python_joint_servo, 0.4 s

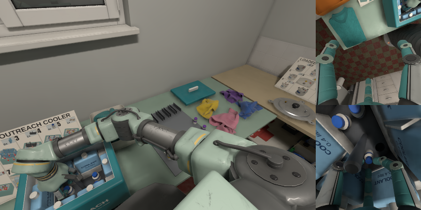R joints 70 -4 -91 76 -144 98 123, 474 126 123, 9 6 -99, -33 94 3, 25, tips 0 -20 146, 19 10 147, -18 10 147. L joints -14 133 16 86 -85 111 -119, 412 466 541, 0 0 -100, 0 -100 0, 142, tips 0 82 147, 71 -41 147, -71 -41 147. Torso joints 487. Base. Head -38 41. Camera 92 -49 731, 59 -47 -66, -62 -79 0
right.servo_j([1.225, -0.075, -1.586, 1.333, -2.516, 1.717, 2.143])
right.gripper.move(0.025)
right.move_thumb(0.000, -0.020, 0.146)
right.move_index(0.019, 0.010, 0.147)
right.move_middle(-0.018, 0.010, 0.147)
left.servo_j([-0.239, 2.320, 0.287, 1.492, -1.481, 1.945, -2.069])
left.gripper.move(0.142)
left.move_thumb(0.000, 0.082, 0.147)
left.move_index(0.071, -0.041, 0.147)
left.move_middle(-0.071, -0.041, 0.147)
torso.move(0.487)
base.move(0.000, 0.000, 0.000)
head.move(-0.665, 0.720)

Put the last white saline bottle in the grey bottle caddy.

right.servo_j([1.373, -0.060, -1.536, 1.431, -2.440, 1.844, 2.141])
right.gripper.move(0.028)
right.move_thumb(0.000, -0.022, 0.146)
right.move_index(0.020, 0.011, 0.147)
right.move_middle(-0.019, 0.011, 0.147)
head.move(-0.662, 0.720)
